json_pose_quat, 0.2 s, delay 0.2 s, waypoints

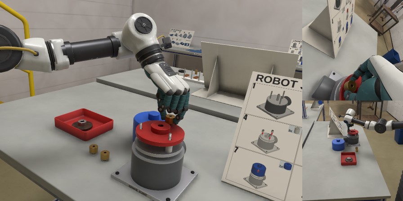R 566 -623 151, 0 0 -100, -1 -100 0, 9, tips 15 30 124, 15 63 125, 7 45 63, -10 42 56, -22 42 51. Base. Camera 80 -902 387, 77 54 -33, 60 -80 8
{"arm": {"position": [0.566, -0.623, 0.151], "rotation": [0.001, 1.000, -0.003, -0.001], "gripper": 0.009, "thumb": [0.015, 0.030, 0.124], "index": [0.015, 0.063, 0.125], "middle": [0.007, 0.045, 0.063], "ring": [-0.010, 0.042, 0.056], "little": [-0.022, 0.042, 0.051]}, "base": [0.000, 0.000, 0.000]}

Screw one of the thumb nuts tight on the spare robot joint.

{"arm": {"position": [0.566, -0.622, 0.151], "rotation": [-0.001, 1.000, 0.005, -0.001], "gripper": 0.016, "thumb": [0.016, 0.024, 0.124], "index": [0.015, 0.069, 0.126], "ring": [-0.010, 0.043, 0.056], "little": [-0.021, 0.041, 0.051]}}
